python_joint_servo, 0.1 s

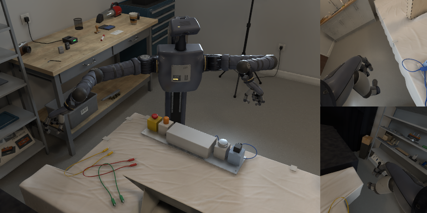R joints 89 67 -77 66 -140 81 -88, 595 -682 198, 31 -13 -94, 0 -99 14, 29, tips 21 38 125, 21 83 126, 4 83 125, -10 39 69, -21 39 61. L joints 112 72 -92 124 76 -111 119, 444 360 217, 9 -16 -98, -32 -94 12, 16, tips 17 -25 107, 17 -69 108, 6 -43 74, -10 -40 66, -21 -39 59. Torso joints 546. Base. Camera 1735 -230 1081, -83 5 -55, 6 100 0
right.servo_j([1.548, 1.174, -1.342, 1.145, -2.439, 1.420, -1.537])
right.gripper.move(0.029)
right.move_thumb(0.021, 0.038, 0.125)
right.move_index(0.021, 0.083, 0.126)
right.move_middle(0.004, 0.083, 0.125)
right.move_ring(-0.010, 0.039, 0.069)
right.move_little(-0.021, 0.039, 0.061)
left.servo_j([1.957, 1.248, -1.606, 2.163, 1.328, -1.945, 2.084])
left.gripper.move(0.016)
left.move_thumb(0.017, -0.025, 0.107)
left.move_index(0.017, -0.069, 0.108)
left.move_middle(0.006, -0.043, 0.074)
left.move_ring(-0.010, -0.040, 0.066)
left.move_little(-0.021, -0.039, 0.059)
torso.move(0.546)
base.move(0.000, 0.000, 0.000)

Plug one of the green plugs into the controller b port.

right.servo_j([1.547, 1.178, -1.341, 1.147, -2.435, 1.413, -1.545])
right.move_thumb(0.021, 0.038, 0.124)
right.move_index(0.021, 0.083, 0.125)
left.servo_j([1.957, 1.249, -1.605, 2.165, 1.329, -1.946, 2.085])
left.move_index(0.017, -0.070, 0.108)
left.move_middle(0.006, -0.044, 0.074)
base.move(0.000, 0.000, 0.117)
